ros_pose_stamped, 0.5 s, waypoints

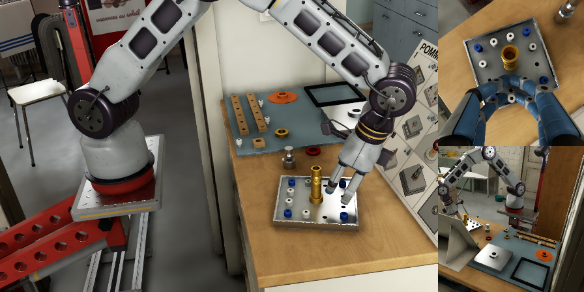R 774 -224 53, -29 20 -94, 57 82 0, 0, tips 18 -8 146, 18 5 146, -18 15 147, -18 -13 147. Base. Camera 519 -952 600, 2 87 -48, 99 -8 -11
pose: {position: {x: 0.7738, y: -0.2236, z: 0.0528}, orientation: {x: -0.294, y: -0.940, z: -0.051, w: 0.168}}
gripper: {position: 0.0000}
thumb: {thumb_x: 0.0184, thumb_y: -0.0083, thumb_z: 0.1463}
index: {index_x: 0.0184, index_y: 0.0045, index_z: 0.1460}
middle: {middle_x: -0.0184, middle_y: 0.0145, middle_z: 0.1468}
ring: {ring_x: -0.0184, ring_y: -0.0131, ring_z: 0.1469}
base: {forward: 0.0000, left: 0.0000, turn_left: 0.000}

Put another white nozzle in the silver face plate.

pose: {position: {x: 0.7695, y: -0.2214, z: 0.0475}, orientation: {x: -0.294, y: -0.940, z: -0.052, w: 0.168}}
thumb: {thumb_x: 0.0183, thumb_y: -0.0052, thumb_z: 0.1449}
index: {index_x: 0.0184, index_y: 0.0007, index_z: 0.1442}
middle: {middle_x: -0.0184, middle_y: 0.0078, middle_z: 0.1447}
ring: {ring_x: -0.0184, ring_y: -0.0069, ring_z: 0.1448}
base: {forward: 0.0000, left: 0.0001, turn_left: 0.000}
